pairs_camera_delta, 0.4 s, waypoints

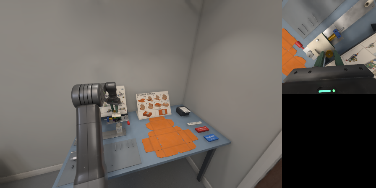R -234 147 837, 0 92 40, -94 -13 30, 31. Camera 707, 0 -92 -40

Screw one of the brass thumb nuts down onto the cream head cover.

position x=+0 y=+0 z=+1 rotation rx=-0.1 ry=+0.0 rz=+0.0 grip=-31
